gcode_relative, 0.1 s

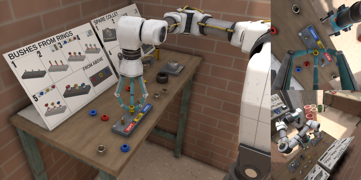R 435 67 59, 0 0 -100, -57 82 0, 18, tips 0 -16 200, 13 7 199, -13 7 200. Base. Camera 15 610 573, 50 -68 -54, -80 -60 0

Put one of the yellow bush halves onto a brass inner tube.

G91 G1 X-0.3 Y0.7 Z-0.7 A0.0 B0.0 C0.0 S3.1
